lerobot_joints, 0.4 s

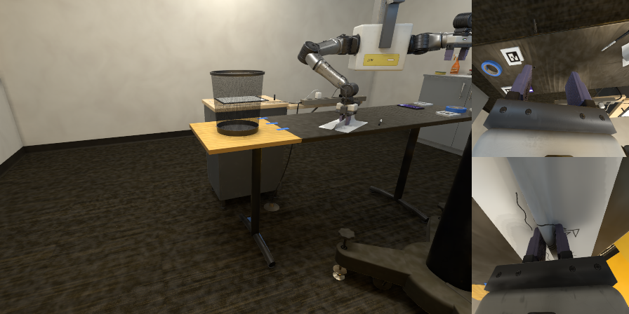R joints 84 45 -119 96 81 -57 -89, 503 -280 753, 0 0 -100, 59 81 0, 20. L joints 110 60 -94 130 106 -94 78, 383 250 1078, 0 0 -100, 14 -99 0, 60. Torso joints 294. Base. Camera 1952 -685 1111, -92 -13 -37, -13 99 -1
{"right_j1.pos": 83.8, "right_j2.pos": 45.4, "right_j3.pos": -119.3, "right_j4.pos": 96.0, "right_j5.pos": 80.8, "right_j6.pos": -57.1, "right_j7.pos": -89.2, "right_grip.pos": 21, "left_j1.pos": 109.5, "left_j2.pos": 60.3, "left_j3.pos": -94.1, "left_j4.pos": 129.8, "left_j5.pos": 105.5, "left_j6.pos": -93.6, "left_j7.pos": 77.9, "left_grip.pos": 64, "t1.pos": 294.0, "forward.pos": 0.0, "left.pos": 0.0, "turn_left.pos": 0.0}

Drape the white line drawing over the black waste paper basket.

{"right_j1.pos": 83.4, "right_j2.pos": 45.4, "right_j3.pos": -119.4, "right_j4.pos": 96.3, "right_j5.pos": 80.2, "right_j6.pos": -56.8, "right_j7.pos": -88.7, "right_grip.pos": 7, "left_j1.pos": 109.6, "left_j2.pos": 60.4, "left_j3.pos": -94.1, "left_j4.pos": 129.9, "left_j5.pos": 105.6, "left_j6.pos": -93.6, "left_j7.pos": 77.9, "left_grip.pos": 64, "t1.pos": 293.7, "forward.pos": 0.0, "left.pos": -0.1, "turn_left.pos": 0.0}
